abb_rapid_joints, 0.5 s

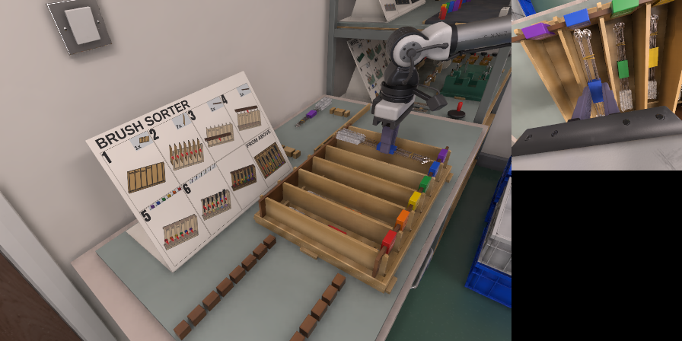R joints 91 106 -88 123 -76 82 32, 595 -190 917, 1 0 -100, 1 100 0, 20. Torso joints 596. Base. Camera 404 451 1308, 58 -58 -58, -75 -65 -10
MoveAbsJ [91.0,106.1,-88.3,122.9,-75.9,82.4,31.6], vmax, fine, tool0;
g_MoveTo 20.2;
Set_torso [595.9];
Set_base [0.0,0.0,0.0];

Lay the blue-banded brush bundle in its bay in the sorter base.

MoveAbsJ [90.3,104.6,-91.4,122.9,-78.6,81.0,31.4], vmax, fine, tool0;
g_MoveTo 0.2;
Set_base [-0.1,-0.2,0.0];
